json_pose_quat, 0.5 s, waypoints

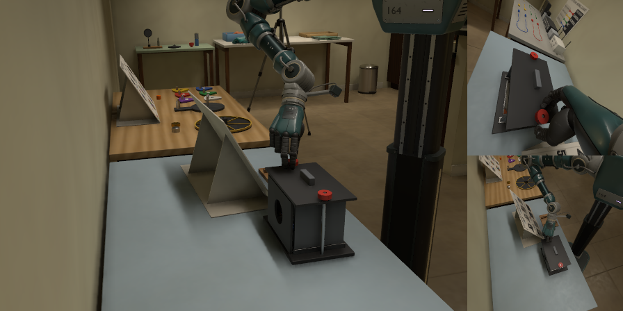R 262 -195 164, 1 -2 -100, 94 35 0, 36, tips 15 21 124, 24 72 125, 7 72 126, -10 40 65, -22 39 60. Base. Camera 1208 411 575, -72 -61 -33, -64 77 -2
{"arm": {"position": [0.262, -0.195, 0.164], "rotation": [0.010, 0.571, 0.821, -0.006], "gripper": 0.036, "thumb": [0.015, 0.021, 0.124], "index": [0.024, 0.072, 0.125], "middle": [0.007, 0.072, 0.126], "ring": [-0.010, 0.040, 0.065], "little": [-0.022, 0.039, 0.060]}, "base": [0.000, 0.000, 0.000]}

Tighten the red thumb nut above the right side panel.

{"arm": {"position": [0.262, -0.194, 0.165], "rotation": [0.004, 0.297, 0.955, -0.004], "ring": [-0.010, 0.040, 0.066]}, "base": [0.000, -0.001, 0.000]}
